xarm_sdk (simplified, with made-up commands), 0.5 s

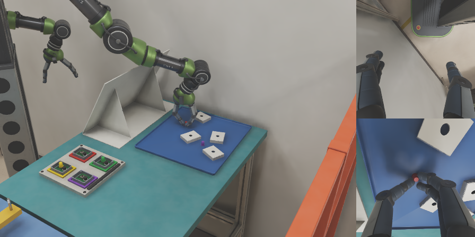R 557 -275 884, 4 -8 -100, 81 -58 7, 3, tips 0 -10 144, 12 12 147, -12 8 145. L 100 220 945, 12 -1 -99, -99 9 -12, 126, tips 0 75 145, 12 -74 147, -12 -74 147. Base. Camera 74 -1545 1695, 29 81 -50, 94 -33 1
right.set_servo_cartesian([557.5, -275.2, 884.3, 175.7, 2.3, 54.2])
right.set_gripper_position(23)
right.move_thumb(0.0, -10.1, 144.4)
right.move_index(11.5, 12.4, 146.8)
right.move_middle(-11.5, 8.3, 144.9)
left.set_servo_cartesian([100.3, 219.5, 944.9, -173.0, 0.0, -95.0])
left.set_gripper_position(850)
left.move_thumb(0.0, 75.2, 145.4)
left.move_index(11.5, -74.1, 146.5)
left.move_middle(-11.5, -74.1, 146.5)
base.move(0.0, 0.0, 0.0)

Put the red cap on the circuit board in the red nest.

right.set_servo_cartesian([575.1, -245.0, 943.3, 174.3, 1.8, 53.7])
right.set_gripper_position(0)
right.move_thumb(0.0, -6.4, 142.8)
right.move_index(11.5, 7.4, 145.3)
right.move_middle(-11.5, 7.9, 144.7)
left.set_servo_cartesian([100.2, 219.6, 944.9, -172.9, 0.0, -95.0])
base.move(0.0, -0.1, 0.0)
